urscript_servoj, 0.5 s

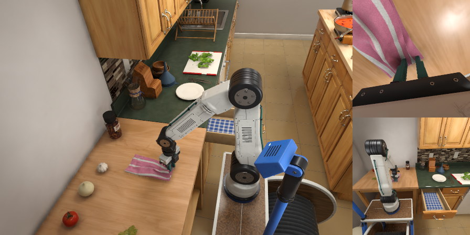R joints -1 1 138 1 41 22, 595 -18 930, 0 2 -100, -37 -93 -2, 22. Camera 305 666 1924, 24 -71 -66, -96 -26 -8
servoj([-0.0222, 0.0092, 2.4145, 0.0261, 0.7133, 0.3831])
rq_move(204)

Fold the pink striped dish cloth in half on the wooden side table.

servoj([-0.0624, 0.0231, 2.4026, -0.0665, 0.7356, 0.5015])
rq_move(222)
